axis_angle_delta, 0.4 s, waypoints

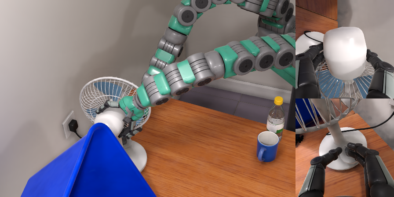R 880 -118 79, 77 34 -55, 31 -94 -15, 12, tips 0 -15 146, 12 14 146, -12 15 147. L 968 -21 272, 57 -46 -68, 42 -55 72, 96, tips 0 59 146, 12 -55 147, -12 -55 147. Camera 1385 1168 1481, -32 -67 -67, -87 49 -8

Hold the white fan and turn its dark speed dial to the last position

right position: -0.2 0.8 0.0; gripper: 1.1; thumb: 0.0 0.0 0.0; index: 0.0 0.0 0.1; middle: 0.0 -0.2 -0.1
left position: 0.0 -0.1 0.1; rotation: 0.32 -0.77 -0.55 0.1; gripper: 8.1; thumb: 0.0 -2.2 0.0; index: 0.0 1.9 0.0; middle: 0.0 1.9 0.0
